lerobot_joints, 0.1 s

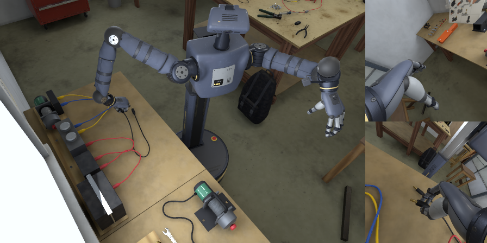R joints 41 133 -116 107 -43 62 15, -59 -516 80, -8 -3 -100, -18 98 -1, 11, tips 14 32 125, 25 56 126, 6 59 125, -10 41 57, -21 41 52. L joints 100 32 -55 88 65 -107 45, 586 170 461, 0 0 -100, -100 0 0, 96, tips 15 12 123, 21 -106 124, 4 -106 125, -13 -107 122, -28 -104 102. Torso joints 755. Base. Camera 962 -593 1248, -56 26 -79, 36 93 5
{"right_j1.pos": 40.8, "right_j2.pos": 132.7, "right_j3.pos": -115.6, "right_j4.pos": 107.2, "right_j5.pos": -42.9, "right_j6.pos": 61.7, "right_j7.pos": 15.3, "right_grip.pos": 11, "right_thumb_x.pos": 14.1, "right_thumb_y.pos": 31.8, "right_thumb_z.pos": 124.5, "right_index_x.pos": 24.8, "right_index_y.pos": 56.4, "right_index_z.pos": 125.7, "right_middle_x.pos": 5.7, "right_middle_y.pos": 58.7, "right_middle_z.pos": 125.0, "right_ring_x.pos": -9.7, "right_ring_y.pos": 41.3, "right_ring_z.pos": 56.9, "right_little_x.pos": -21.2, "right_little_y.pos": 40.6, "right_little_z.pos": 51.7, "left_j1.pos": 99.5, "left_j2.pos": 31.6, "left_j3.pos": -54.8, "left_j4.pos": 87.8, "left_j5.pos": 64.9, "left_j6.pos": -107.4, "left_j7.pos": 45.1, "left_grip.pos": 100, "left_thumb_x.pos": 15.0, "left_thumb_y.pos": 12.0, "left_thumb_z.pos": 123.1, "left_index_x.pos": 21.1, "left_index_y.pos": -105.6, "left_index_z.pos": 124.2, "left_middle_x.pos": 4.0, "left_middle_y.pos": -106.2, "left_middle_z.pos": 125.3, "left_ring_x.pos": -12.6, "left_ring_y.pos": -106.9, "left_ring_z.pos": 121.5, "left_little_x.pos": -28.2, "left_little_y.pos": -104.4, "left_little_z.pos": 102.2, "t1.pos": 754.6, "forward.pos": 0.0, "left.pos": 0.0, "turn_left.pos": 0.0}

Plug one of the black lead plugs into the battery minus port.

{"right_j1.pos": 36.4, "right_j2.pos": 134.9, "right_j3.pos": -106.1, "right_j4.pos": 111.0, "right_j5.pos": -46.5, "right_j6.pos": 64.7, "right_j7.pos": 15.5, "right_grip.pos": 0, "right_thumb_x.pos": 16.8, "right_thumb_y.pos": 49.5, "right_thumb_z.pos": 118.9, "right_index_x.pos": 22.2, "right_index_y.pos": 47.5, "right_index_z.pos": 122.9, "right_middle_x.pos": 5.4, "right_middle_y.pos": 52.1, "right_middle_z.pos": 122.2, "right_ring_x.pos": -10.7, "right_ring_y.pos": 42.3, "right_ring_z.pos": 56.0, "right_little_x.pos": -21.2, "right_little_y.pos": 41.6, "right_little_z.pos": 50.7, "left_j1.pos": 99.4, "left_j2.pos": 31.6, "left_j3.pos": -54.9, "left_j4.pos": 87.8, "left_j5.pos": 64.8, "left_j6.pos": -107.2, "left_j7.pos": 45.1, "left_grip.pos": 100, "left_thumb_x.pos": 15.0, "left_thumb_y.pos": 12.0, "left_thumb_z.pos": 123.1, "left_index_x.pos": 21.1, "left_index_y.pos": -105.6, "left_index_z.pos": 124.2, "left_middle_x.pos": 4.0, "left_middle_y.pos": -106.2, "left_middle_z.pos": 125.3, "left_ring_x.pos": -12.6, "left_ring_y.pos": -106.9, "left_ring_z.pos": 121.5, "left_little_x.pos": -28.2, "left_little_y.pos": -104.4, "left_little_z.pos": 102.2, "t1.pos": 755.4, "forward.pos": 0.0, "left.pos": 0.0, "turn_left.pos": 0.0}
